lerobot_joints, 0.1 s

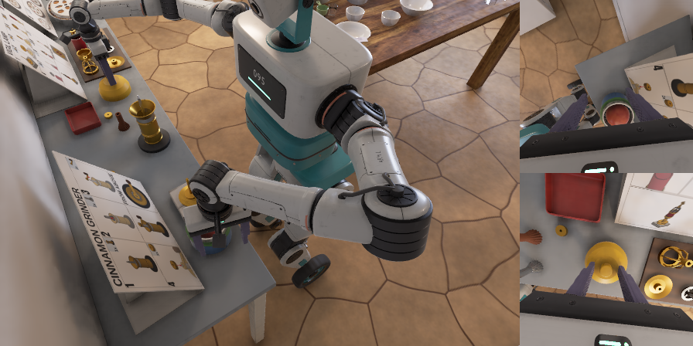R joints 55 75 -51 56 80 -90 -22, 406 -666 71, 0 0 -100, 0 -100 0, 56. L joints 125 49 -125 120 -73 73 -44, 389 216 157, 0 -1 -100, 96 -26 0, 91. Torso joints 356. Base. Camera 501 545 896, -32 -50 -81, -84 54 0
{"right_j1.pos": 55.1, "right_j2.pos": 74.9, "right_j3.pos": -50.7, "right_j4.pos": 55.9, "right_j5.pos": 80.0, "right_j6.pos": -89.8, "right_j7.pos": -21.9, "right_grip.pos": 44, "left_j1.pos": 125.4, "left_j2.pos": 48.7, "left_j3.pos": -125.2, "left_j4.pos": 119.6, "left_j5.pos": -73.0, "left_j6.pos": 72.8, "left_j7.pos": -44.0, "left_grip.pos": 71, "t1.pos": 355.5, "forward.pos": 0.0, "left.pos": 0.0, "turn_left.pos": 0.0}

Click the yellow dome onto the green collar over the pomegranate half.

{"right_j1.pos": 55.2, "right_j2.pos": 74.9, "right_j3.pos": -50.7, "right_j4.pos": 55.8, "right_j5.pos": 80.1, "right_j6.pos": -89.8, "right_j7.pos": -21.9, "right_grip.pos": 12, "left_j1.pos": 124.0, "left_j2.pos": 57.8, "left_j3.pos": -123.0, "left_j4.pos": 118.5, "left_j5.pos": -76.1, "left_j6.pos": 79.1, "left_j7.pos": -51.0, "left_grip.pos": 71, "t1.pos": 355.1, "forward.pos": -0.2, "left.pos": 0.0, "turn_left.pos": 0.0}
